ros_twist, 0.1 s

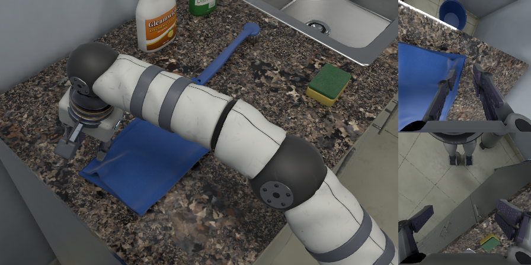R 278 39 1087, 0 0 -100, 0 100 0, 120. L 373 683 984, 18 20 -96, 36 90 25, 35. Camera -62 544 1578, 61 -7 -79, -5 -100 5

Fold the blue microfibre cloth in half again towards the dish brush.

right_twist: {linear: {x: 0.000, y: 0.000, z: 0.000}, angular: {x: 0.00, y: 0.00, z: 0.00}}
right_gripper: {position: 0.120}
left_twist: {linear: {x: -0.061, y: -0.039, z: -0.010}, angular: {x: -0.56, y: -0.09, z: 1.46}}
left_gripper: {position: 0.042}
